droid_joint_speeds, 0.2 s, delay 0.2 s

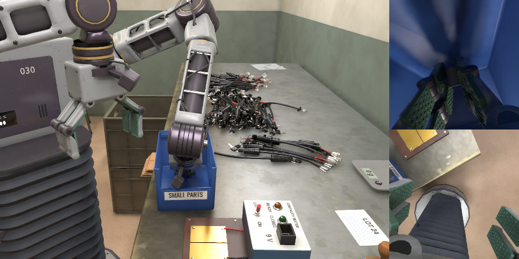R joints 108 20 -84 91 -73 101 -106, 507 21 266, 0 0 -100, 0 -100 0, 112. L joints -54 142 34 112 117 -96 10, 386 324 46, -54 46 -71, -66 -76 0, 17. Torso joints 208. Camera 1010 -239 521, -66 64 -39, 69 72 0

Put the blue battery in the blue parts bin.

[0.00, 0.00, 0.00, 0.00, 0.00, 0.00, 0.00, 0.00, -0.01, 0.00, -0.01, 0.00, -0.02, 0.02, 0.00, 0.93, 0.000]
